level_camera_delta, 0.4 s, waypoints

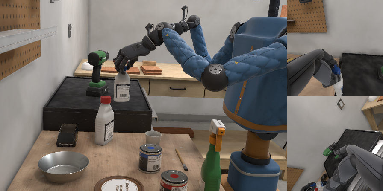R 98 68 1616, -47 18 -86, -75 43 50, 96, tips 17 -13 122, 29 106 124, 6 107 125, -18 107 121. L -69 203 1250, -29 85 44, 83 0 56, 21, tips 17 -27 123, 25 -64 125, 6 -64 125, -14 -57 121. Camera 479, 2 25 97, 100 -7 0

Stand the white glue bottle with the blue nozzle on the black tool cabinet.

R500500500500500500500 L445511572500517500485t505469488i498520492m500511496r500500500
